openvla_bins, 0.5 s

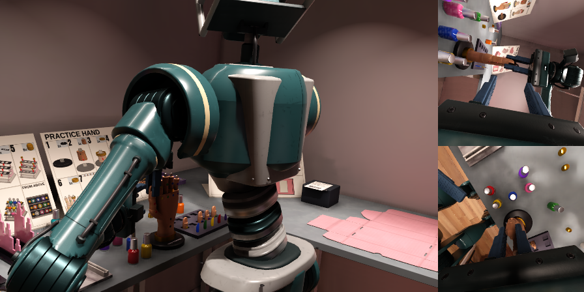R -183 124 1204, -8 98 18, -65 -19 73, 19. L -196 133 1089, 26 -16 95, 7 -98 -18, 56. Base. Camera 527, 7 -98 -18

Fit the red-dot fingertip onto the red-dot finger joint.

128 124 127 128 128 128 21 128 128 128 128 128 128 130 128 128 128
